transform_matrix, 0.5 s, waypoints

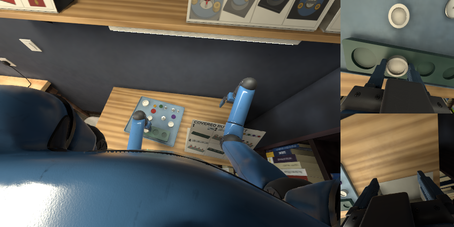R 575 -277 211, 0 0 -100, 0 -100 0, 94. L 331 268 50, 0 0 -100, -5 -100 0, 51. Base. Camera 91 16 892, 44 11 -89, 25 -97 0
right matrix: 1.000 0.000 -0.001 0.575 0.000 -1.000 0.000 -0.277 -0.001 0.000 -1.000 0.211; gripper: 0.094
left matrix: 0.999 -0.053 0.003 0.331 -0.053 -0.999 0.002 0.268 0.003 -0.002 -1.000 0.050; gripper: 0.051
base: 0.000 0.000 0.000

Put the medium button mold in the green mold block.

right matrix: 1.000 0.000 0.000 0.575 0.000 -1.000 0.000 -0.277 0.000 0.000 -1.000 0.211
left matrix: 0.999 -0.053 0.004 0.331 -0.053 -0.999 0.002 0.268 0.004 -0.002 -1.000 0.044; gripper: 0.065
